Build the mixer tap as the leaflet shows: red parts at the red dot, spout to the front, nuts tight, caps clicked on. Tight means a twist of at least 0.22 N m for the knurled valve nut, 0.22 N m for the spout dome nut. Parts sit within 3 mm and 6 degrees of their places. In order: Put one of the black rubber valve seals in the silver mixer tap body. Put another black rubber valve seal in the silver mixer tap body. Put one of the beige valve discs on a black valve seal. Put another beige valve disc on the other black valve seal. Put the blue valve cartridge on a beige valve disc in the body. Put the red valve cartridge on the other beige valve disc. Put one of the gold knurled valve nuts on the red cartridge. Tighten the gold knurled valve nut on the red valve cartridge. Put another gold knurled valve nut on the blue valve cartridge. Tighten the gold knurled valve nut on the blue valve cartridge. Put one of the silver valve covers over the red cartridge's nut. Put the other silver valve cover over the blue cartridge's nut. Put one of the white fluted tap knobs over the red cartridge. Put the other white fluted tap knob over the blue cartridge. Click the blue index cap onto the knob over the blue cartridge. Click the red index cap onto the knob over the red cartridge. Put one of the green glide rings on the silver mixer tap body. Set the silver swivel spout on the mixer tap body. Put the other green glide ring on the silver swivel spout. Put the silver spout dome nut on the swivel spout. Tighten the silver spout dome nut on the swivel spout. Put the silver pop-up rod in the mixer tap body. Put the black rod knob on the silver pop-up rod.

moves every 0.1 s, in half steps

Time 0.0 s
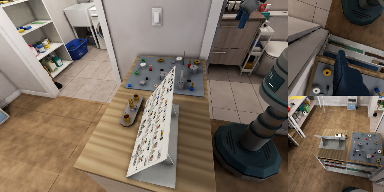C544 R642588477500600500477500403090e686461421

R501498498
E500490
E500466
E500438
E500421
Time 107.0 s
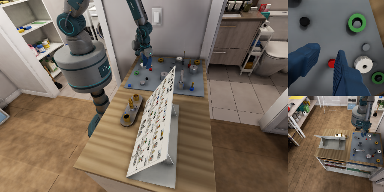C544 R490637467495599511447488584028e454486464

R514500566496466499500
R512500568497466498500
R512500567498468499500
R513500562499470499500
R513506554499478499500
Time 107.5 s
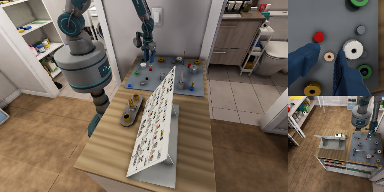C544 R494638483493600506427491567028e456488477

R510514546499486498500
R505522529
R501526514
R498526504
R498520501
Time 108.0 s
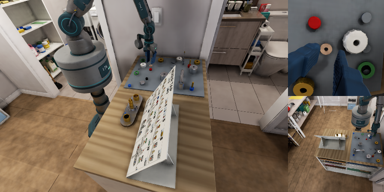C544 R495645490493600505422492563028e460493483

R499514498
R499508498
hold
hold
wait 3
R496498495
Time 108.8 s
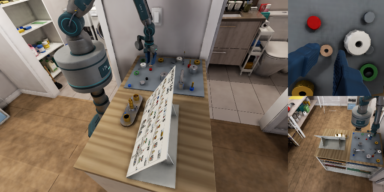C544 R496647490493600505422492563028e462495483

hold
hold
hold
R506502501500510500500
R511508502500522500500
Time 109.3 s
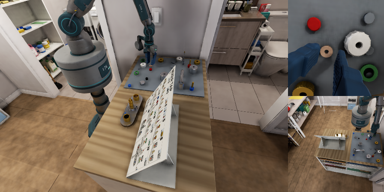C544 R496647490494600505424492565028e462495482

R508514501500526500500
R503516500500524500500
R500514500500516500500
R497510500
R497508500
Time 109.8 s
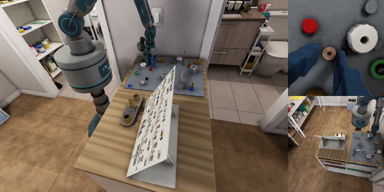C544 R497651490494600506436491576028e465499482

R497506497
R502502491501498499500
R508498485
R512496484500498500500
R512498484
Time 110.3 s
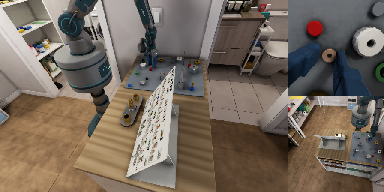C544 R499652488494600507435491576028e466500481

R511498485500502500500
R509496484500506500500
R509496484500508500500
R510498485500508500500
R510498485500510500500
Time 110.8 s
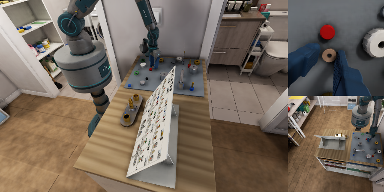C544 R502652484494600507439491579028e467501478

R509498484500514500500
R508498483501518498500
R508498486501518498500
R510496485498520499500
R510496485498522499500
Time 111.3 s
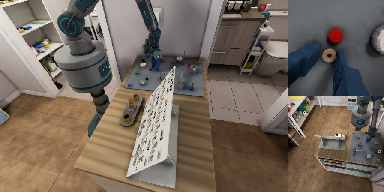C544 R505652480495600508452491587028e467502475

R509498485500526500500
R509498484500528500500
R508498484500528500500
R507496483500530500500
R505496481500532500500
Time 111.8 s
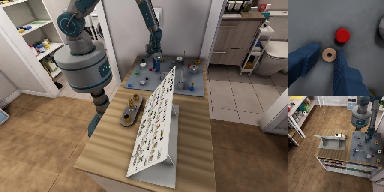C544 R508652476497600509475491596028e468502472

R504498480501532498500
R504498481500532498500
R503498480500534500500
R502496478500534500500
R499498478500532500500
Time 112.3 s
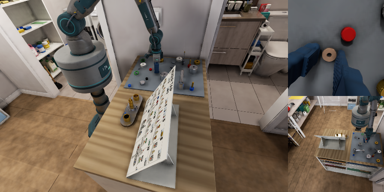C544 R510652471500600509506491599028e467502468

R498498476500530500500
R496498474500528500500
R494498472
R491496471498506500500
R489496467
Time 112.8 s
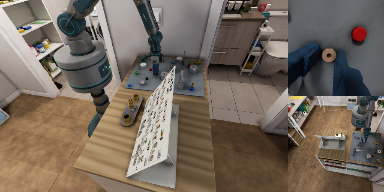C544 R509652464502600509524491597028e467502464

R491498467500500498500
R491498467
R489498468
R489498470
R490498470
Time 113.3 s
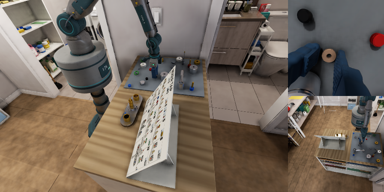C544 R507652456502600509524491597028e465501458

R489498468
R489498466
R489498468
R490498469
R491498469
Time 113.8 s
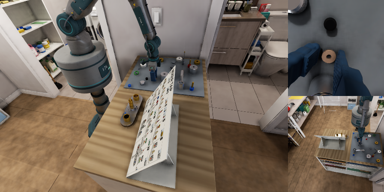C544 R504652447502600509524491597028e464501452

R491498467
R489498468
R489498468
R491498469
R491498469
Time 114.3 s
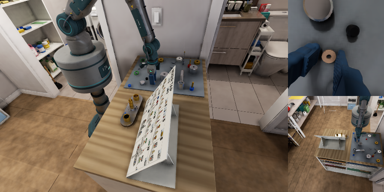C544 R503652439502600509524491597028e462502446

R490498469
R490498470
R491498467
R491498469
R493498475
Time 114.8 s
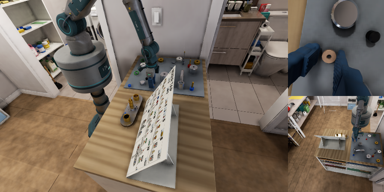C544 R500652430502600509524491597028e461502441

R492498483
hold
hold
hold
hold
hold
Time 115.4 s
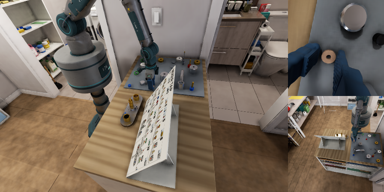C544 R500652428502600509524491597028e460502439

R499498504
hold
hold
hold
R499498496
R498498490
